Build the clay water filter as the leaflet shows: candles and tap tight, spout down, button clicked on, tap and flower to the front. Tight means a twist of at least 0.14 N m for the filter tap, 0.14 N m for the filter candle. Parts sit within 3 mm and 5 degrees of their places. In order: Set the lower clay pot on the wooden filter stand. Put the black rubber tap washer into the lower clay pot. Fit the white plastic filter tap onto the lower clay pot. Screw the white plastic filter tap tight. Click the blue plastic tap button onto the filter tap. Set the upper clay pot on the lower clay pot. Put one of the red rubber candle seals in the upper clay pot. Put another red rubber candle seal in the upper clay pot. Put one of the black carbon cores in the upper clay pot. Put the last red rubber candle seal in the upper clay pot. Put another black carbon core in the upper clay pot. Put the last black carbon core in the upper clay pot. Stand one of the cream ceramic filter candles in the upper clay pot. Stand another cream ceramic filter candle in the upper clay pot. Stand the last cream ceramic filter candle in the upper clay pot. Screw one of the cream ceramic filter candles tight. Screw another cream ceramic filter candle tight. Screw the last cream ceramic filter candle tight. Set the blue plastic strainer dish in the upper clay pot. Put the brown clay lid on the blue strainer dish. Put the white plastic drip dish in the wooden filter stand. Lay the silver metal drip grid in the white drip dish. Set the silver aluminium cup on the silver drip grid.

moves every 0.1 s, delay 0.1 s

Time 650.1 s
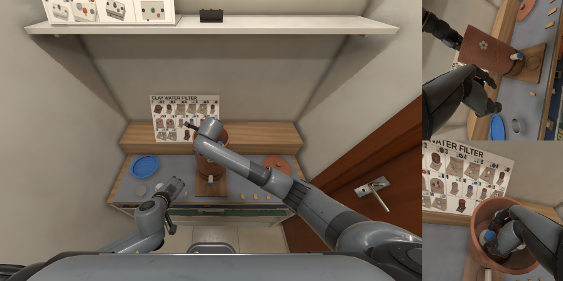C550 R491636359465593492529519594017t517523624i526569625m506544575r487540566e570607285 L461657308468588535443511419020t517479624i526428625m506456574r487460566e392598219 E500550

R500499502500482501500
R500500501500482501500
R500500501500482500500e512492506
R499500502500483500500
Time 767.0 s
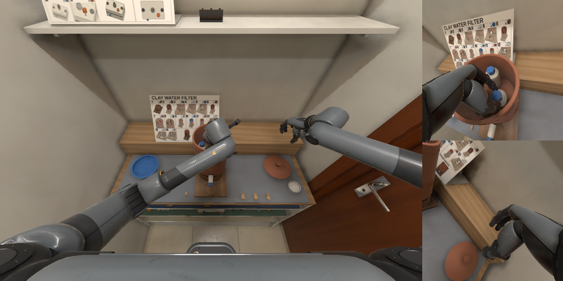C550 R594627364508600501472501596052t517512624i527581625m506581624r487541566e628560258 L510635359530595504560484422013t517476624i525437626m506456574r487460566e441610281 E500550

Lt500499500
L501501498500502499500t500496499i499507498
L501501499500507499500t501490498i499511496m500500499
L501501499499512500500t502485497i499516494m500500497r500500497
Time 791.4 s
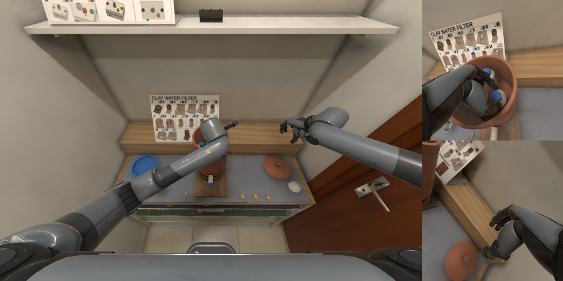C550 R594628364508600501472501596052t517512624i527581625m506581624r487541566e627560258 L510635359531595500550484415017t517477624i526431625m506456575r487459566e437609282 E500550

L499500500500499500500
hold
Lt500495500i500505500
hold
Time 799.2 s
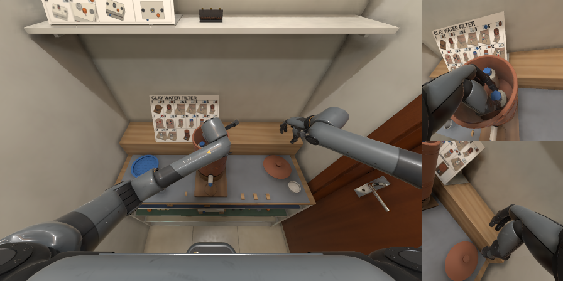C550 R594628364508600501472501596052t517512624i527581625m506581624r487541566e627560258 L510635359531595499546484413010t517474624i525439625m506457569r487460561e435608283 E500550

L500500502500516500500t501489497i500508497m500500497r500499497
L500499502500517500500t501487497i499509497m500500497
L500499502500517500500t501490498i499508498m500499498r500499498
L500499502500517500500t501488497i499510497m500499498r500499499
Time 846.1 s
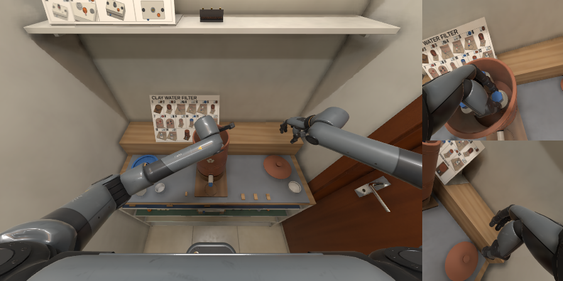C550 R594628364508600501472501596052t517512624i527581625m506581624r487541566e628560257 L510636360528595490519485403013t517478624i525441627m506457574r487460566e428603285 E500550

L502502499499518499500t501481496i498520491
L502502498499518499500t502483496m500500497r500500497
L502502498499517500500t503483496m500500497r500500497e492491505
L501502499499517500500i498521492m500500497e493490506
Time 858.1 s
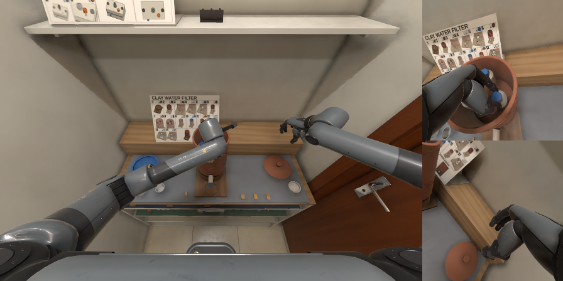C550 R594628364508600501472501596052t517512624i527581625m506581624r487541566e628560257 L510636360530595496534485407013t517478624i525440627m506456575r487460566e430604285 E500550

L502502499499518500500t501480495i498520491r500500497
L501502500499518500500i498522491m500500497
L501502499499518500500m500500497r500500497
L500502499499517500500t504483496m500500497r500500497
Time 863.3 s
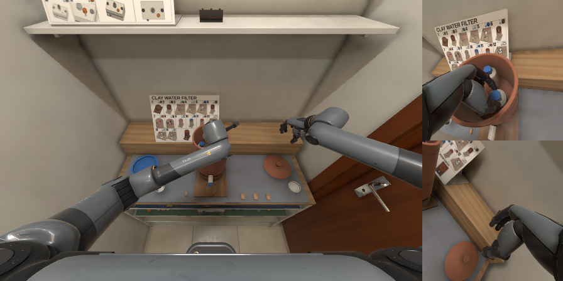C550 R594628364508600501472501596052t517512624i527581625m506581624r487541566e627560258 L510637359531595502553484417014t516475624i525433625m506456575r487460567e434605285 E500550

Lt501494499i500505499m500500499
Lt501488497i499510497m500500497r500500497
Lt502485496i499512496
Lt502487497i499510497m500500497r500500497
Lt502486497i499510497m500500497r500500497
L500501501499504500500t502485496i499512496m500500497r500500497
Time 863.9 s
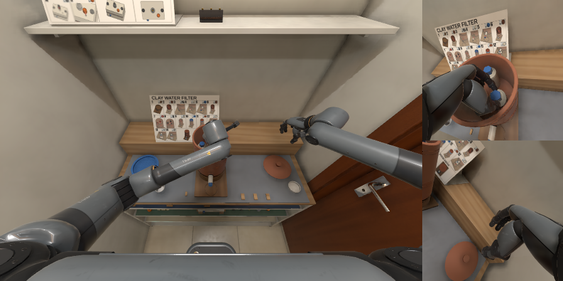C550 R594628364508600501472501596052t517512624i527581625m506581624r487541566e627560258 L510637359531595502553485417011t516473624i525435624m506456571r487460563e434605285 E500550

L500501502499509500500m500500497r500500497
L499501502499514500500t503484496m500500497r500500497
L499501502499516500500m500500497
L499501502499517500500m500500497r500499498
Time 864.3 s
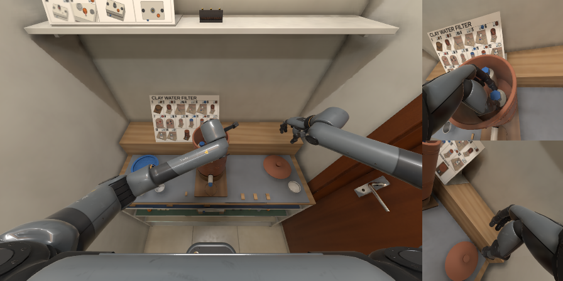C550 R594628364508600501472501596052t517512624i527581625m506581624r487541566e627560258 L510636359530595497540485410010t515473624i525436624m506456568r487460560e430604286 E500550

L500501502499518499500
L500501502500518499500m500499498r500499498
L500501502500517500500
L500501502499517500500
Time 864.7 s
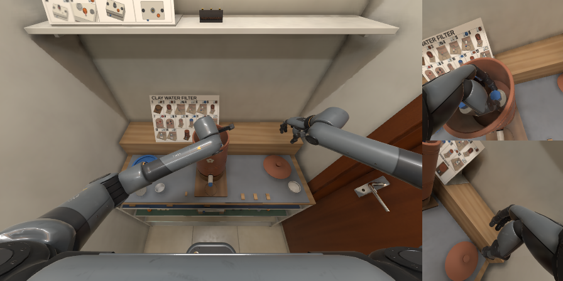C550 R594628364508600501472501596052t517512624i527581625m506581624r487541566e628560258 L510636360528595490515485402010t516473624i525436624m506456565r487459557e426602286 E500550

L500501502499517500500m500500499r500498499e490490506
L500501502499517500500
L500501502499518500500
L500501502499518500500
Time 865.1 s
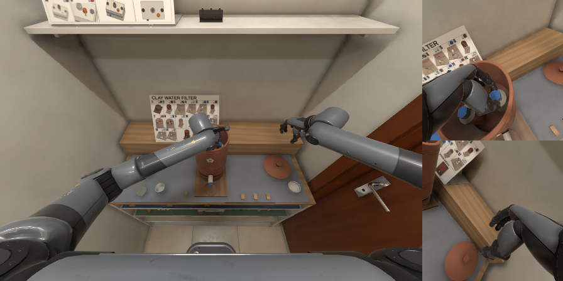C550 R594628364508600501472501596052t517512624i527581625m506581624r487541566e627560258 L511636360524595483489485402010t516473624i525436624m506455564r486457556e422597289 E500550

L500501502499517500500
L500501502499517500500
L501501502499517500500
L501501501500514500500
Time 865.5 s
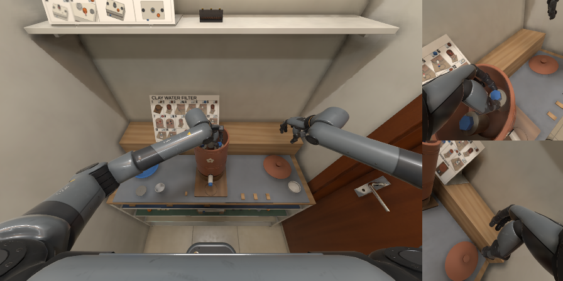C550 R594627364508600501472501596052t517512624i527581625m506581624r487541566e627560258 L511636360519595477464485408010t516473624i525436624m506455564r486457556e421594291 E500550

L500501501500510500500
hold
hold
hold
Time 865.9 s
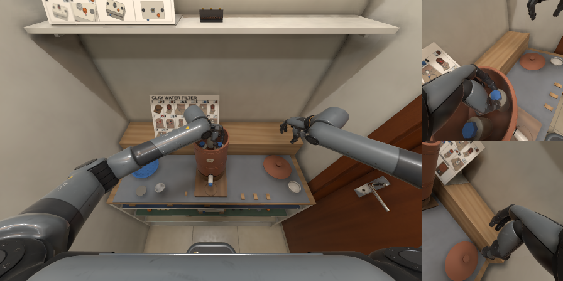C550 R594627364508600501472501596052t517512624i527581625m506581624r487541566e627560258 L511636360516595475453485413010t516472624i525436624m506455564r486457556e421593292 E500550

Lt501492498i500506498
Lt500501500i500501500
Li500499500
Lt500502500i500498500
Lt500502500i500497500
Li500497500
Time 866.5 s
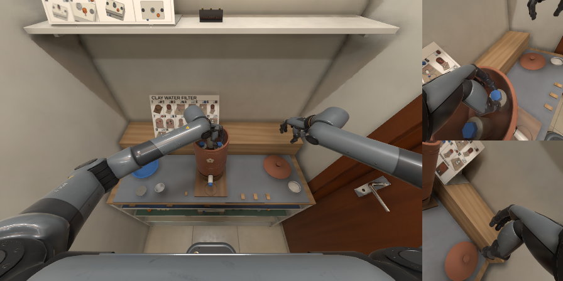C550 R594628364508600501472501596052t517512624i527581625m506581624r487541566e627560258 L511637360516595475453485413014t516475624i525435624m506455564r486457556e421593292 E500550

Li500497500
hold
L501499500500498500500t500502500m500501503r500501503
L500499499500494500500t501501500i500500501m500501507r500502506
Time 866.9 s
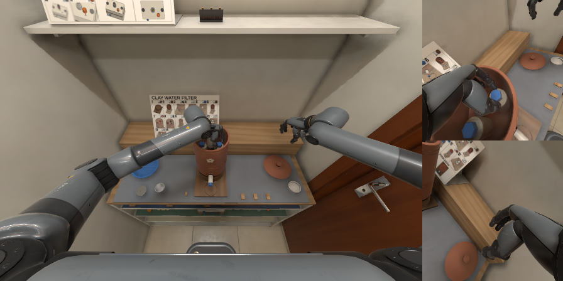C550 R594628364508600501472501596052t517512624i527581625m506581624r487541566e628560258 L511637360516595475454484413016t516476624i525432624m506456564r486457557e421593292 E500550

L499500499500489500500i500499501m500502507r500503506
L498500499500485500500m500500506r500502506
L499500499500484500500m500499505r500501505
L499500498500483500500
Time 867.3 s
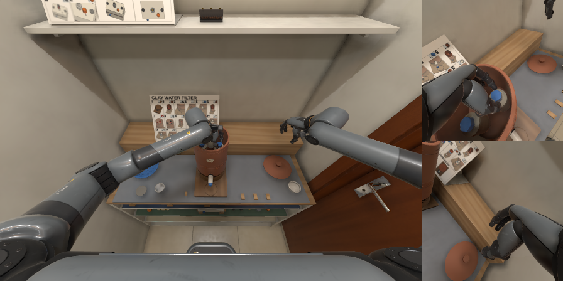C550 R594628364508600501472501596052t517512624i527581625m506581624r487541566e628560258 L511637360521595478473484405016t517477624i525431625m506457572r487460564e422596290 E500550

L499500499500483500500
L499500499500483500500m500500501e503506496
L500501498500483500500e505505497
L500501498500483500500
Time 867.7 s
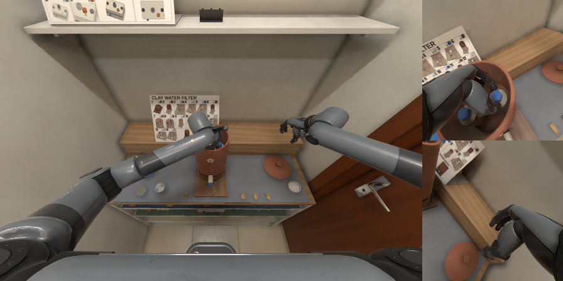C550 R594628364508600501472501596052t517512624i527581625m506581624r487541566e628560258 L510637360527595484499484401017t516477624i525431625m506456575r487460566e423599287 E500550

L500500498500483500500
L500500498500483500500t501499499
L500500499500483501500
L500501499500483501500t500499500
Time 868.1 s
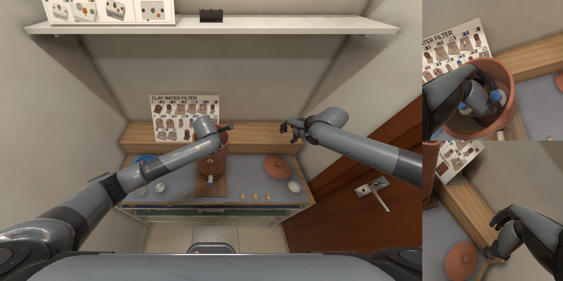C550 R594628364508600501472501596052t517512624i527581625m506581624r487541566e627560258 L510637360530595492525484404017t517477623i525431625m506456575r487460566e427602286 E500550

L500500498500483500500
L500500498500483500500
L500500498500485500500
L500500499500489500500
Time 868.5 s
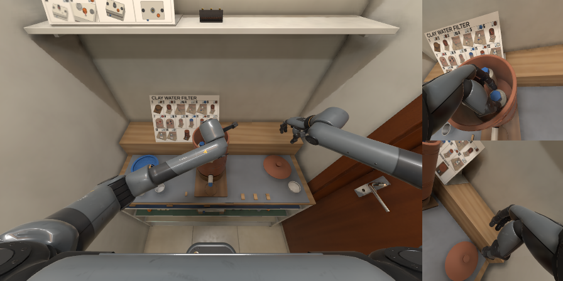C550 R594628364508600501472501596052t517512624i527581625m506581624r487541566e627560258 L510637359531595500548484414016t517476624i525431625m506456575r487460566e433605285 E500550

L500500499500493500500e504500502
hold
hold
hold
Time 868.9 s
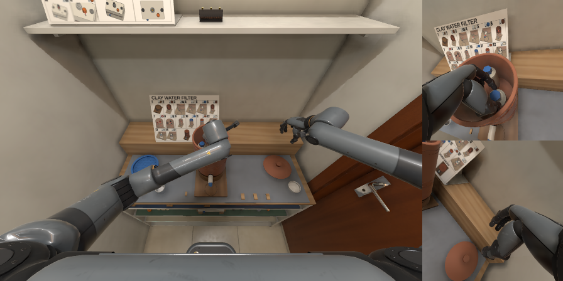C550 R594628364508600501472501596052t517512624i527581625m506581624r487541566e628560257 L510637359531595502553484417016t517476624i525431625m506456575r487460566e434605285 E500550

Lt500495500i500504500
hold
Lt500499500i499505500
Li499505500
Li499506500
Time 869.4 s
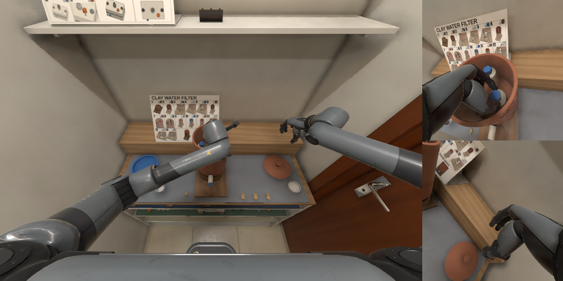C550 R594628364508600501472501596052t517512624i527581625m506581624r487541566e627560258 L510636359531595502553484417014t516475624i525434625m506456575r487460566e434605285 E500550

Li499507500
L500501500500502500500i499508499
L500501500499506500500i499509499
L501501500499511500500i499510499
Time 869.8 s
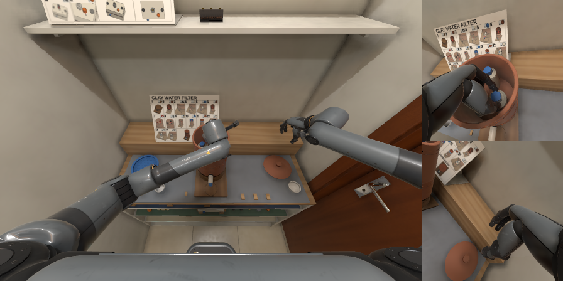C550 R594628364508600501472501596052t517512624i527581625m506581624r487541566e628560258 L510636360531595500550484415014t517477624i525437626m506456575r487460566e433605285 E500550

L501501500500515500500i499511499
L501502500500517500500t500496499
L501502500499518500500t501490498i499513495m500500499
L501502500499518500500t501483496i498518492m500500497r500500497
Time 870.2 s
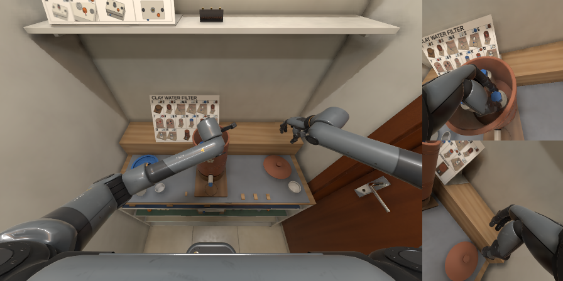C550 R594628364508600501472501596052t517512624i527581625m506581624r487541566e628560257 L510636360529595493528485405012t517477624i525440627m506456575r487460566e428603286 E500550

L501502500499518500500t502479495i498522490
L501502499499518500500m500500497r500500497
L500502499499518500500t503479495m500500497r500500497e490491504
L500502500499517500500m500500497r500500497e490490505
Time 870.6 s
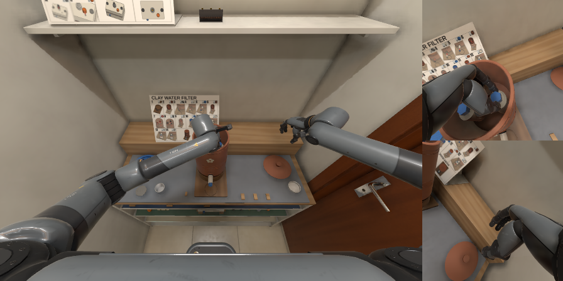C550 R594628364508600501472501596052t517512624i527581625m506581624r487541566e627560258 L510636360527595486502485401011t515476624i525441626m506456571r487460563e424599287 E500550

L500502500499517500500t504480495i498522491m500500497r500500497
L500502500499518500500
L500502500499518500500m500500497r500499497
L500502500499517500500
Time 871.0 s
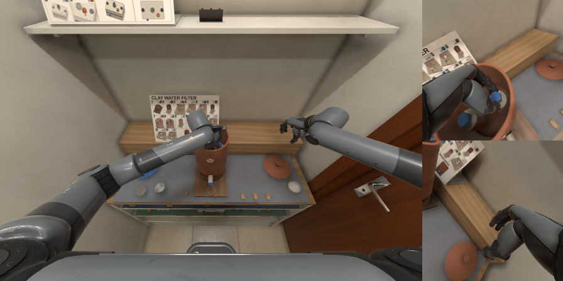C550 R594628364508600501472501596052t517512624i527581625m506581624r487541566e627560258 L511636360522595480476486404010t515475624i525441626m506456567r487460559e421596290 E500550

L500502500499517501500
L500502500499516501500t505480495m500500497r500499499
L499502500499512500500
L499502499499507500500
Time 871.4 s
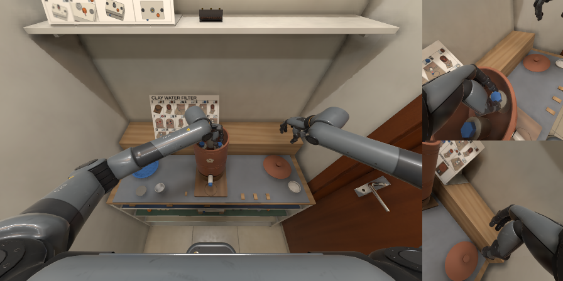C550 R594628364508600501472501596052t517512624i527581625m506581624r487541566e627560258 L511636360517595476455486412011t516476624i525441626m506456564r487458557e421593292 E500550

Lm500499499r500499499
L498502499499501501500
hold
hold
Lt502490498i499511496
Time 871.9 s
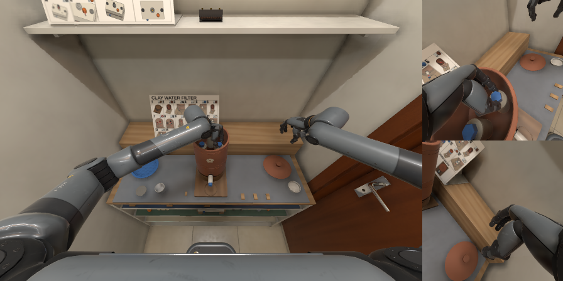C550 R594628364508600501472501596052t517512624i527581625m506581624r487541566e627560258 L511636360517595475453485413013t516476624i525439627m506455563r486457556e421592292 E500550

Lt500499500i500499500
Lt500501500
Lt500502500i500498500
L499502500t500503500i500499500
Lt500503500i500498500
Lt501506500i501489499m500501504r500501504
Lt501503500i501488498m500502507r500501505
Lt501500499i501489497m500502508r500501505
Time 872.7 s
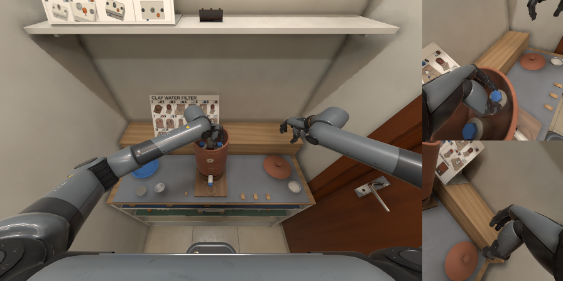C550 R594628364508600501472501596052t517512624i527581625m506581624r487541566e627560258 L511637360516595474453485413022t516482624i526430626m506456567r487458559e421592292 E500550

Lt500497499i500499499m500500506r500501506
L500499499500498500500t500496500m500499505r500501505
L500500499500494500500t500497500i500504501r500501504
L499500499500489500500
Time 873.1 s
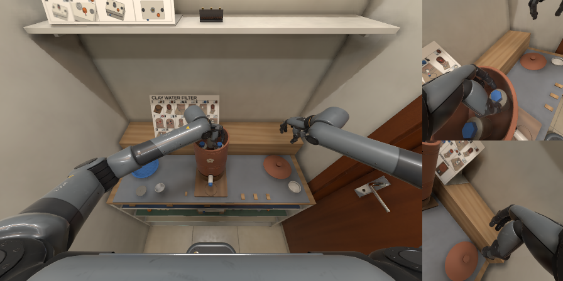C550 R594628364508600501472501596052t517512624i527581625m506581624r487541566e627560257 L511637360517595475457485411019t517478624i526429625m506456574r487460566e421593292 E500550

L499500499500485500500m500500501
L498500499500483500500
L499500498500483500500
L499501498500483500500
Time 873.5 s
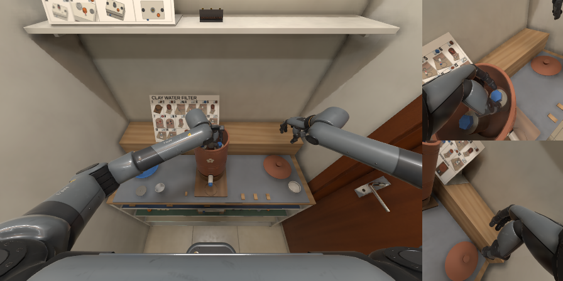C550 R594628364508600501472501596052t517512624i527581625m506581624r487541566e628560258 L511637360523595480480484403017t517477623i526430625m506456575r487460566e422596289 E500550

L499500498500483500500e503506496
L499500498500483500500
L500500498500483500500
L500500498500483500500t501499500
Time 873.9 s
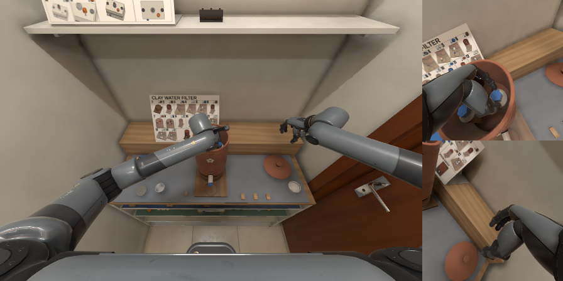C550 R594628364508600501472501596052t517512624i527581625m506581624r487541566e628560258 L510637360528595486506484401017t516477623i526430625m506456575r487460566e424600287 E500550

L500500498500483500500
L500500498500483500500
L500500499500483501500t500499500
L500501498500483501500
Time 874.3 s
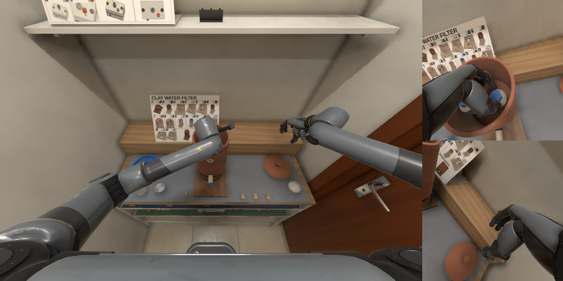C550 R594628364508600501472501596052t517512624i527581625m506581624r487541566e627560258 L510636359530595494532484406017t517477623i526430625m506456575r487460566e428603286 E500550

L500501498500483500500e511504500
L500501498500485500500
L500500499500488500500
L500500499500492500500
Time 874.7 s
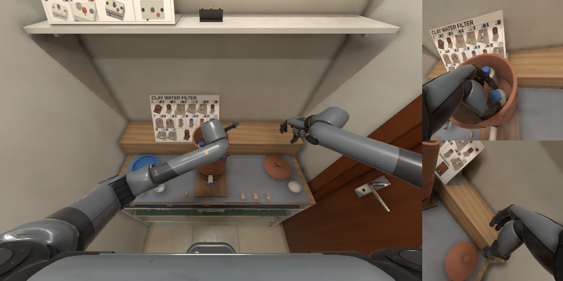C550 R594627364508600501472501596052t517512624i527581625m506581624r487541566e627560258 L510637359531595501552484416016t517476623i526430625m506456575r487460566e433605285 E500550

hold
L499500500
hold
Lt500495500i500505500
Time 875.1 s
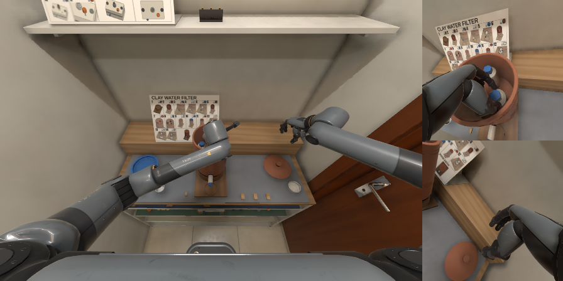C550 R594627364508600501472501596052t517512624i527581625m506581624r487541566e627560258 L510637359531595502554484418016t517476623i526430625m506456575r487460566e434605285 E500550

hold
Lt500501500i500505500
Lt500496499i499504499
Lt501486496i499514495m500500498r500500498
L500500500t501491498i500508497m500500497r500500497
